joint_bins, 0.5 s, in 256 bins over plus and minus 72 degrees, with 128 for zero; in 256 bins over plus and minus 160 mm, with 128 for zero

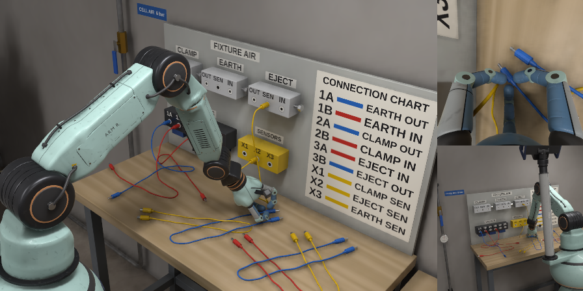R joints 3 48 101 -128 20 -30, 618 -101 8, 56 -30 -77, -68 37 -63, 15, tips 0 -15 133, 15 6 132, -14 6 133. Torso joints 280. Base. Camera -397 -860 880, 64 61 -46, 69 -72 0

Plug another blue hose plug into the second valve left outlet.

128 128 128 128 128 128 0 128 130 127 126 127 127 130 127 127 128 128 128 128
